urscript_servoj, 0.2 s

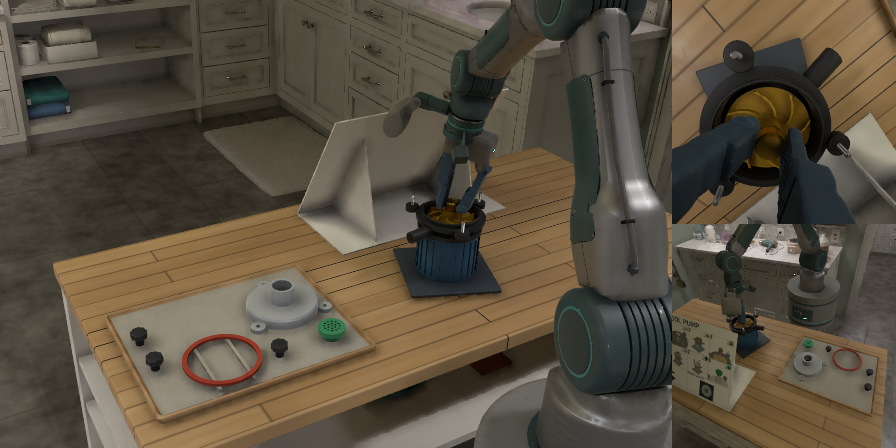R joints 13 26 102 8 48 32, 578 -98 151, 10 9 -99, 76 63 13, 24. Torso joints 185. Camera -510 625 805, 80 -37 -48, -41 -91 2
servoj([0.2257, 0.4546, 1.7797, 0.1459, 0.8308, 0.5611])
rq_move(187)
set_torso([0.185])

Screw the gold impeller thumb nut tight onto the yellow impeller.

servoj([0.2050, 0.4385, 1.8047, 0.0613, 0.7667, 1.1842])
rq_move(220)
